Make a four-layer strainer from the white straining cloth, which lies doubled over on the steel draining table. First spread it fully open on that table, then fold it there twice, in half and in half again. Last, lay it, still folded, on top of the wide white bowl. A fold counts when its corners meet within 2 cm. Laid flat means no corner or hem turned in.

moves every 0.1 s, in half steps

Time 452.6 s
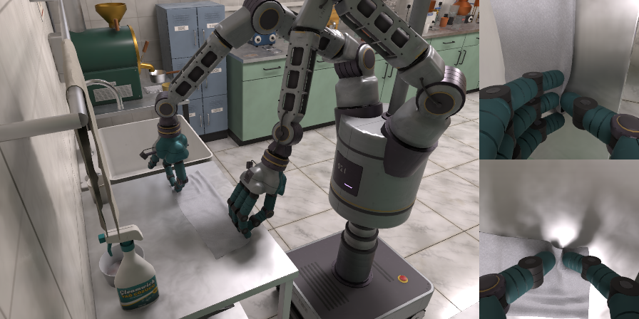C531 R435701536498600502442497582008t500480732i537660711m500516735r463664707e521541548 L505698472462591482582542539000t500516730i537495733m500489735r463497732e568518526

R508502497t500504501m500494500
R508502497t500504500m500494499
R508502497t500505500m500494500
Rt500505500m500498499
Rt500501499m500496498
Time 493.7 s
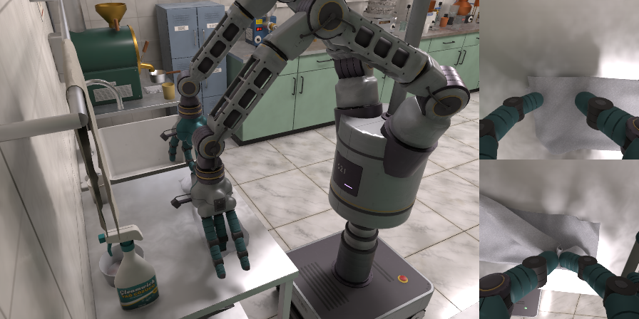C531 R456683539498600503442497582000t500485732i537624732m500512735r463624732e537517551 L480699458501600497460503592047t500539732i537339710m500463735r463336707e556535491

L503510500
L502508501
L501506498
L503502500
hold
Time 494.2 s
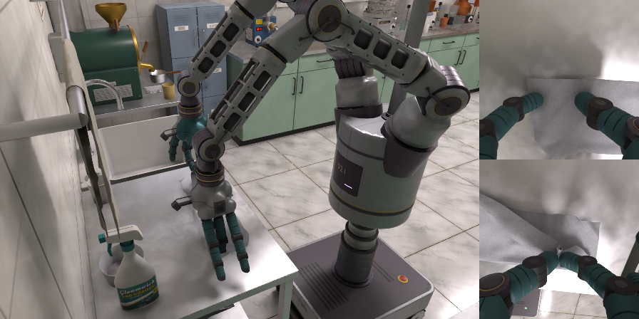C531 R456683539498600503442497582000t500485732i537624732m500512735r463624732e537517551 L480701458501600497460503592047t500538731i537339710m500463735r463336707e555536490

Lt500501501
Lt500502501
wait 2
Lt500497501i500497497m500505500
Lt500496501m500506500
Lt500496500
Lt500495500m500506500
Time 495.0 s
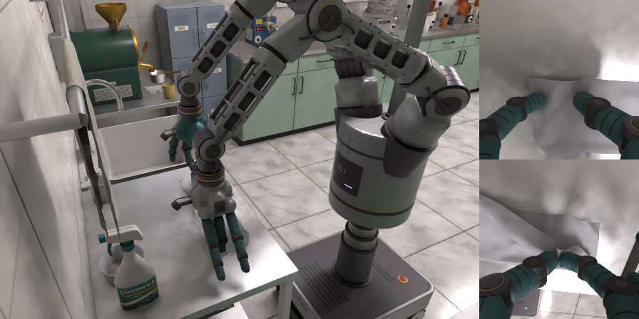C531 R456683539498600503442497582000t500485732i537624732m500512735r463624732e537517551 L480701458501600498460503592039t500535732i537340711m500468735r463336707e556536490

Lt500495500m500506500
Lt500495500m500506500
Lt500495500m500506500
Lt500495500m500506500
Lt500496500m500506499
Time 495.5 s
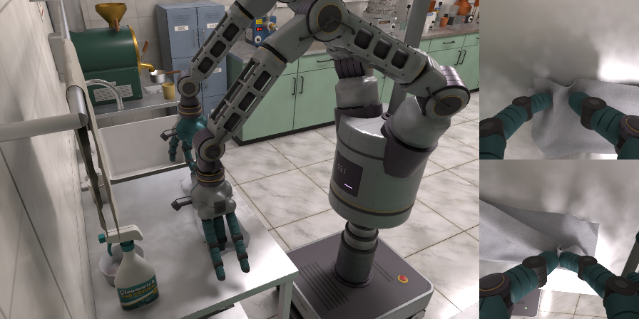C531 R456683539498600503442497582000t500485732i537624732m500512735r463624732e537517551 L480701458501600497460503592023t500529732i537340711m500477735r463336707e555536490

Lt500496500m500506499
Lt500496501m500505500
Lm500504500
Lt500496500m500504500
Lt500495500m500505500
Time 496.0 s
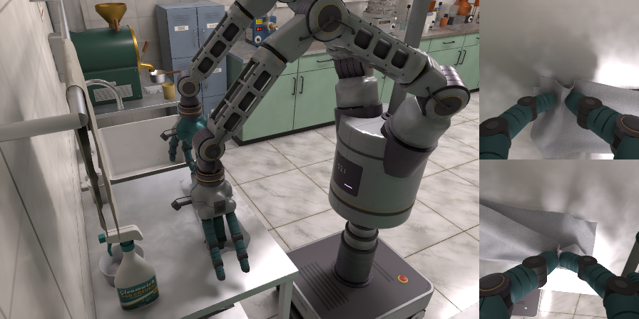C531 R456683539498600503442497582000t500485732i537624732m500512735r463624732e537517551 L480701458501600497460503592011t500523732i537340711m500484734r463336707e555536490

Lt500495500m500505500
Lt500495500m500505500
Lt500495500m500505500
Lt500495500m500505500
Lt500499500m500505500
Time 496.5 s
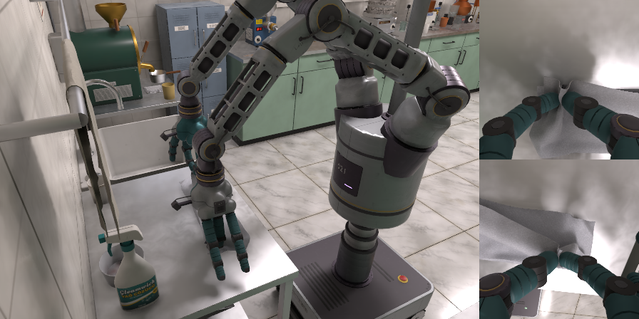C531 R456683539498600503442497582000t500484732i537624732m500512735r463624732e537517551 L480701458501600497460503592001t500518732i537340711m500489736r463336707e555536490

Lt500497499m500505498r500501501
Lt500492497i500499499m500511495r500507506
Lt500488496i500505504m500516493r500510508
Lt500488495i500510508m500517492r500510508
L503502500i500510508r500510508
L502502501i500507505r500510507
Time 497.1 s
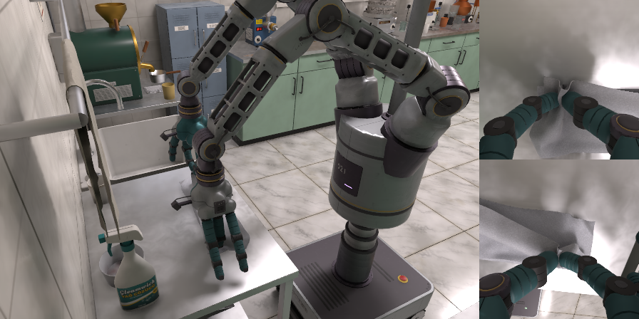C531 R456683539498600503442497582000t500484732i537624732m500512735r463624732e537517551 L480701458501600497460503592000t500518732i537352720m500490735r463347716e555536490

L502502504i500504503r500511507
L500502506i500503502r500511507
L500502506r500511507
L500502506r500511506
L500502506i500499499r500511506
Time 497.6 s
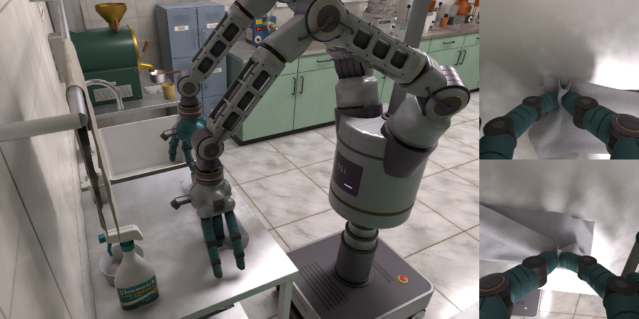C531 R456683539498600503442497582000t500484732i537624732m500512735r463624732e537517551 L479701460501600497460503592000t500518732i537360725m500490735r463364727e555536491

L502502507r500510505
L502502507r500508504
L502502507
L502502507
L501502508
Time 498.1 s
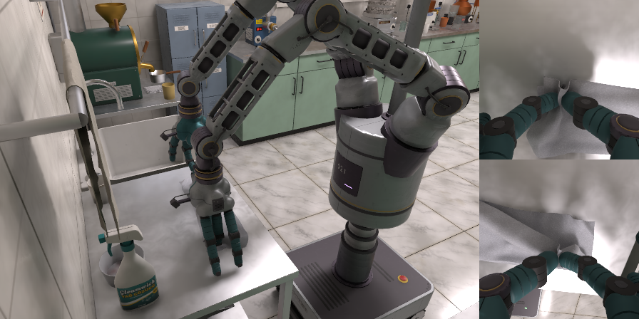C531 R456683539498600503442497582000t500484732i537624732m500512735r463624732e537517551 L479701461501600497460503592000t500518732i537364728m500490735r463375732e555536492

L501502508
L502502507
L500502506
L500502506
L501502508
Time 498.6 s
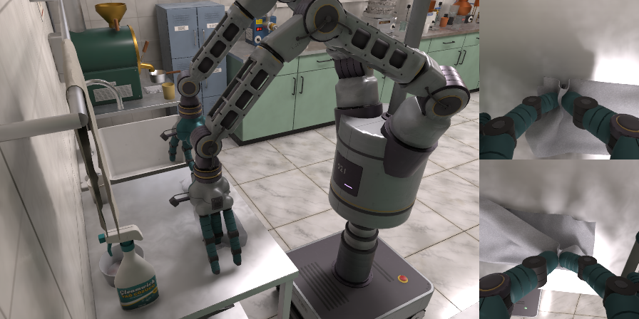C531 R456683539498600503442497582000t500484732i537624732m500512735r463624732e537517551 L478701463501600497460503592000t500518732i537364728m500490735r463375732e555537493

L502502507
hold
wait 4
L504500501
L504494501
L504486501
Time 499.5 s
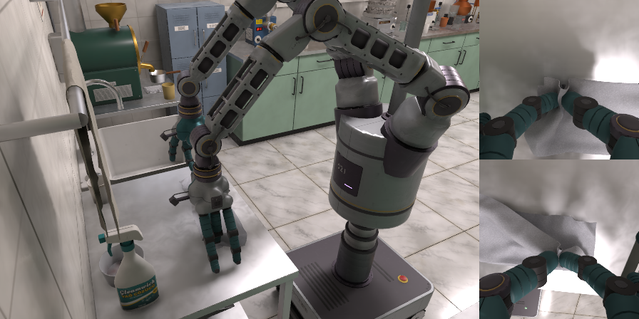C531 R456683539498600503442497582000t500484732i537624732m500512735r463624732e537517551 L478701464501600497460503592000t500518732i537364728m500490735r463375732e555537494

L504474501
L509462502
L516450509
L522442514
L530434518
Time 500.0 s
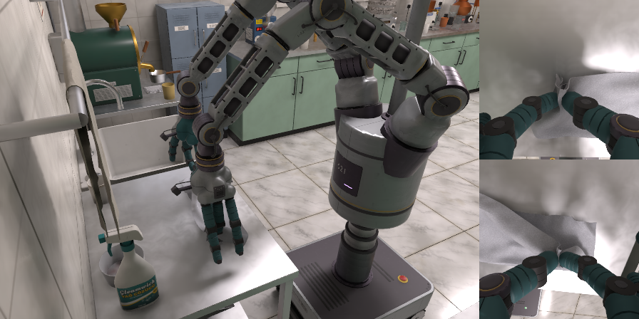C531 R456683539498600503442497582000t500484732i537624732m500512735r463624732e537517551 L480691465500600497460503592000t500518732i537364728m500490735r463375732e559528496

L532432518
R504496501 L530436518
R507494501 L528442519
R512490505 L528448519
R518484507 L528450516
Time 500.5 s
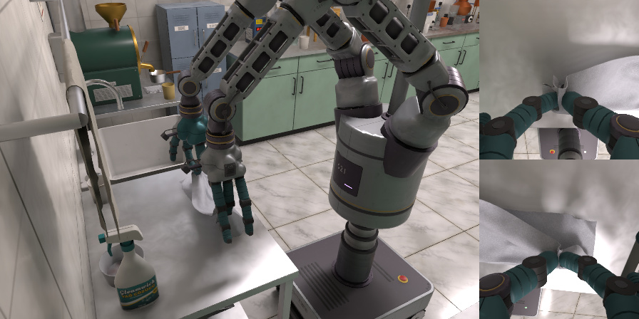C531 R457682539498600503442497582000t500484732i537624732m500512735r463624732e538517551 L488676470500600497460503592000t500518732i537364728m500490735r463375732e569515500

R526478512 L529452515
R532474515 L531454519
R535470517 L531454519
R531472516 L527462518
R519484509 L516478509
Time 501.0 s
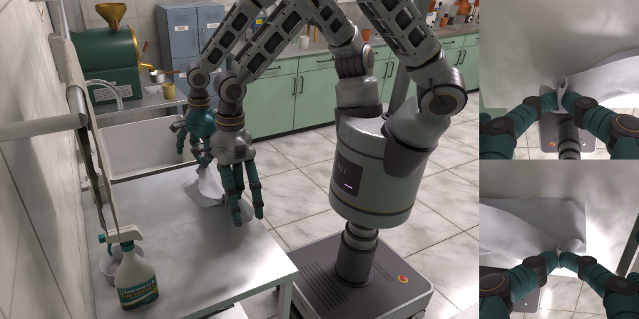C531 R464676543497600502442496582000t500484732i537624732m500512735r463624732e544509555 L495665475500600497460503592000t500518732i537364728m500490735r463375732e578505503

R507494501 L506492502
hold
hold
hold
hold
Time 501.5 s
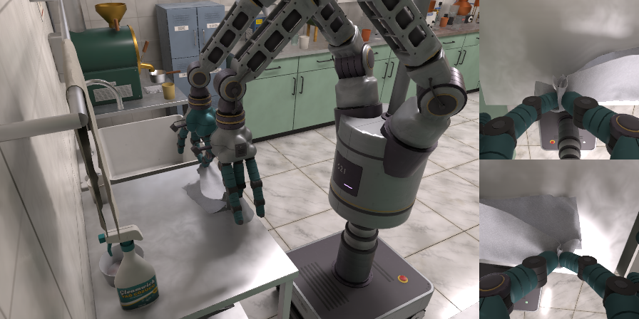C531 R464676543498600503442497582000t500484732i537624732m500512735r463624732e544509555 L495664475501600497460504592000t500518732i537364728m500490735r463375732e578505503

R504494501 L504494501
R506494500
hold
hold
hold
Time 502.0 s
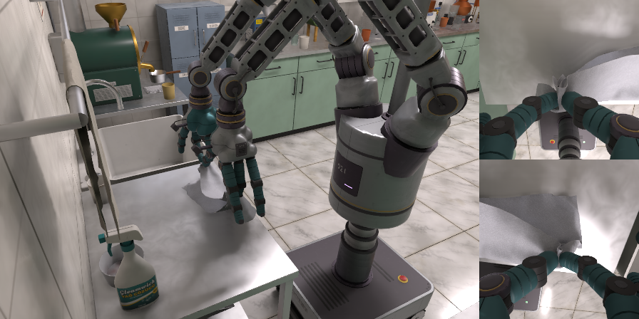C531 R465676544498600503442497582000t500484732i537624732m500512735r463624732e544508555 L496664475501600497460504592000t500518732i537364728m500490735r463375732e578505503

L503496500
hold
hold
hold
hold
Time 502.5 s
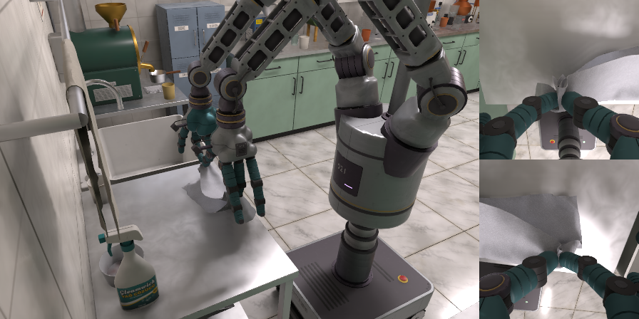C531 R465676543498600503442497582000t500484732i537624732m500512735r463624732e544508555 L496664475501600497460503592000t500518732i537364728m500490735r463375732e578505503

hold
hold
hold
hold
hold
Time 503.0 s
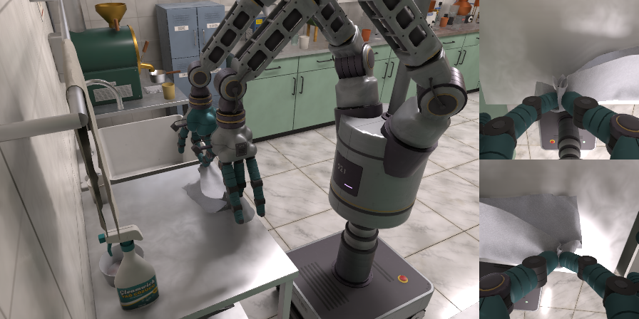C531 R465676543498600503442497582000t500484732i537624732m500512735r463624732e544508555 L496664475501600497460503592000t500518732i537364728m500490735r463375732e578505503

hold
hold
hold
hold
hold
hold
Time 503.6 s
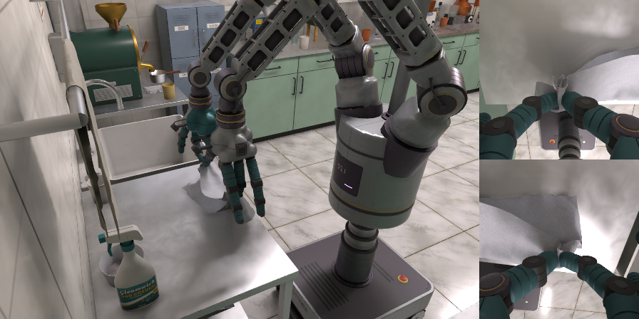C531 R465676543498600503442497582000t500484732i537624732m500512735r463624732e544508555 L496664475501600497460503592000t500518732i537364728m500490735r463375732e578505503

hold
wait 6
R506496490 L507498480
R507498480 L508498460
R508498475 L506500447
R507498477 L502502449
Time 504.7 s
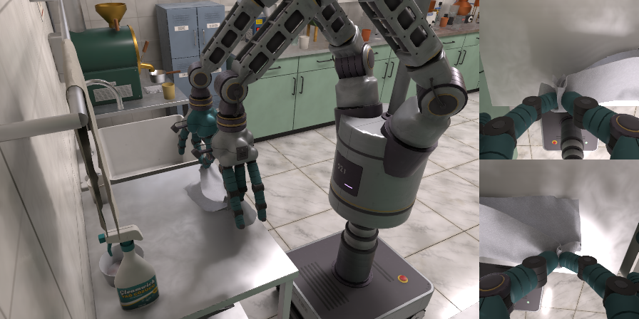C531 R466676540498600503442497582000t500484732i537624732m500512735r463624732e545509553 L496664469501600497460503592000t500518732i537364728m500490735r463375732e578506499

R506496484 L501504450
R505496491 L498506453
L492516451
L488526450
L482536450
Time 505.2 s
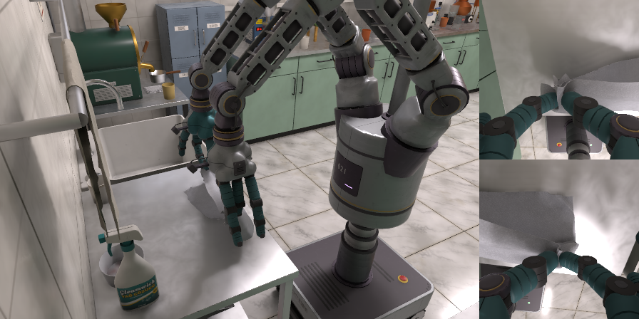C531 R466676538498600503442496582000t500484732i537624732m500512735r463624732e545509551 L494668456502600497460503592000t500518732i537364728m500490735r463375732e574511492

R501498498 L480542453499500502500
R502502491 L480544459
R504508483 L480542465
R505514473 L481542470
R506516468 L483542474
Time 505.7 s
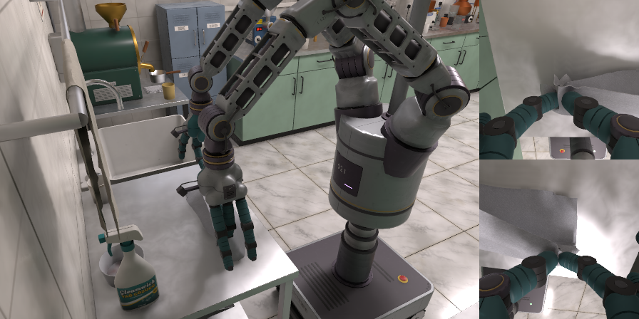C531 R467678534498600502442497582000t500484733i537624732m500511735r463624732e545511549 L488680446502600498461503592000t500519732i537364728m500490735r463375732e565522485

R504510477 L484540478
R504502490 L485534484
L488530490
L491526492
L497516495
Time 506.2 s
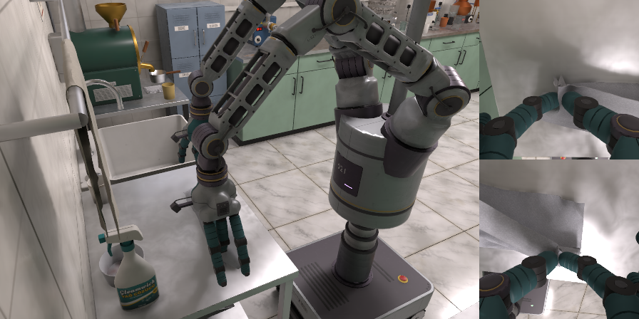C531 R467680530498600503442497582000t500484733i537624732m500511735r463624732e545512547 L484691443502600498461503592000t500519732i537364728m500490735r463375732e560531482

hold
hold
hold
hold
hold
hold
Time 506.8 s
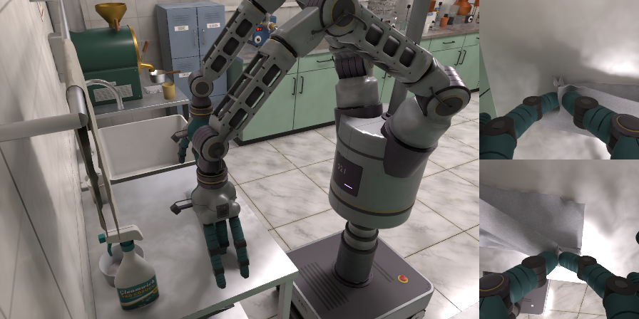C531 R467680530498600502442497582000t500484733i537624732m500511735r463624732e545512547 L483691443501600497461503592000t500519732i537364728m500490735r463375732e560531482

hold
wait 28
R487502499509502505500 L500496503
R471506494516504512500 L499496507
R466510487519504511500 L499496507
R468512488516502512500 L500496506
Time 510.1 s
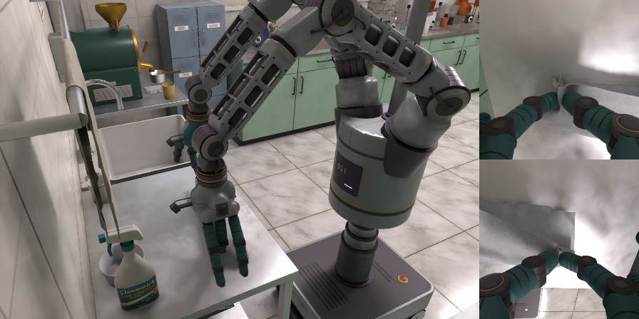C531 R461682529493599512445486582000t500484732i537624732m500511735r463624732e547517537 L483691444501600497461503592000t500519732i537364728m500490735r463375732e560531483

R471516488513502509500 L499496507
R474518488509502508500
R472520486 L500496503
R473522485
R478526486
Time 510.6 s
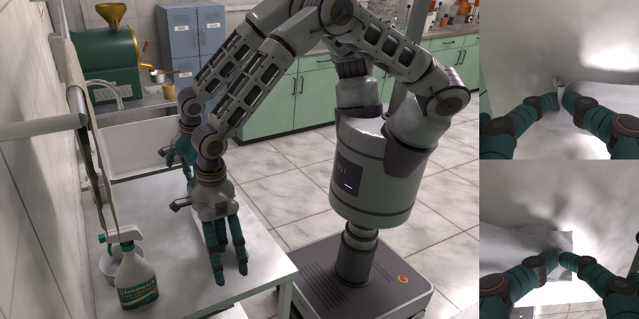C531 R453688525490598518447480582000t500484732i537624732m500511735r463624732e545528527 L482691444501600497460503592000t500518732i537364728m500490735r463375732e560531484

R483530486
R494530489496498502500
R504528490491498498500
R508524491488500495500 L503496503
R508522494487500494500
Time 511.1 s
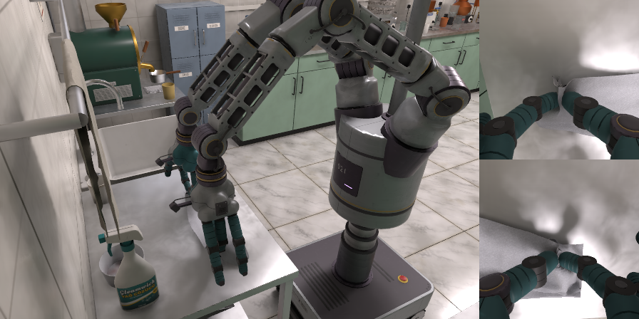C531 R452696522492599513446485583000t500484732i537624732m500511735r463624732e540533528 L482691445501600497460503592000t500518732i537364728m500490735r463375732e560531484

R508520494485500493500
R505516497485500493500
R504512498487500494500
R504508498490500496500
R504502498494500498500
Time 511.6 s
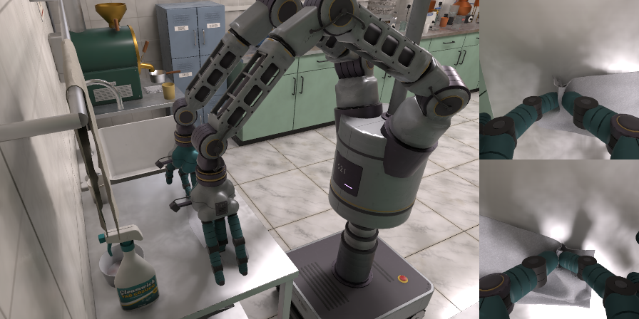C531 R453700520497600504445496583000t500484732i537624732m500511735r463624732e533534536 L482691445501600497460503592000t500518732i537364728m500490735r463375732e560531484

hold
R503502500
hold
hold
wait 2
L500498500
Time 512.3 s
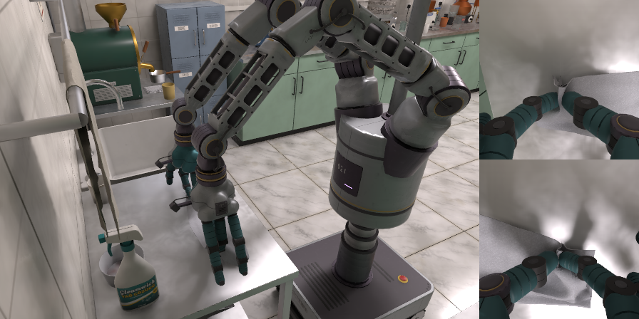C531 R453700520498600503445497583000t500484732i537624732m500511735r463624732e532534538 L482691445501600497460503592000t500518732i537364728m500490735r463375732e559531484

hold
hold
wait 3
Rt500509496i500503499m500486494r500503499
Rt500497498i500517492m500500497r500517491
Rt500482500i500533480m500519500r500528483
